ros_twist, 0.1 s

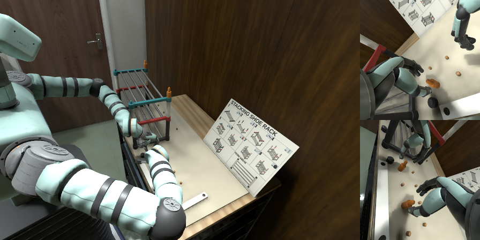R 434 -193 79, 0 0 -100, 84 54 0, 40, tips 13 13 104, 20 66 105, 6 66 105. L 466 -57 78, 0 0 -100, -100 -4 0, 40, tips 13 -13 104, 21 -66 105, 6 -66 105. Base. Camera 88 -644 783, 56 58 -60, 75 -65 7

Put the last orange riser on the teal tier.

right_twist: {linear: {x: 0.011, y: -0.008, z: -0.068}, angular: {x: -0.05, y: -0.01, z: 0.00}}
right_gripper: {position: 0.040}
right_thumb: {thumb_x: 0.000, thumb_y: 0.000, thumb_z: 0.000}
right_index: {index_x: 0.000, index_y: 0.000, index_z: 0.000}
right_middle: {middle_x: 0.000, middle_y: 0.000, middle_z: 0.000}
left_twist: {linear: {x: -0.005, y: -0.008, z: -0.058}, angular: {x: 0.00, y: 0.00, z: 0.00}}
left_gripper: {position: 0.040}
left_thumb: {thumb_x: 0.000, thumb_y: 0.000, thumb_z: 0.000}
left_index: {index_x: 0.000, index_y: 0.000, index_z: 0.000}
left_middle: {middle_x: 0.000, middle_y: 0.000, middle_z: 0.000}
cmd_vel: {linear: {x: 0.000, y: 0.000}, angular: {z: 0.00}}
